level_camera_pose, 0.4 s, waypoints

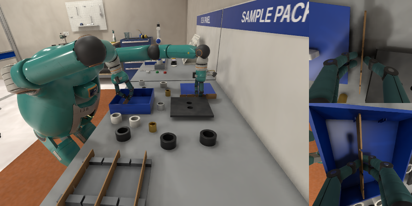R -165 353 822, 25 97 0, 96 -25 -7, 0, tips 0 -6 143, 12 7 146, -12 7 146. L 231 373 850, 0 100 2, -6 2 -100, 14, tips 0 16 145, 12 -15 146, -12 -15 146. Base. Camera 1247, -2 43 90, 100 5 0
R459588455525597500596475493000t500500500i500500500m500500500 L558593463500600502494502400014t500500500i500500500m500500500 B500500500

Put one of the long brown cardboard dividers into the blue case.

R459589455525597501596475492000t500521488i500481490m500481491
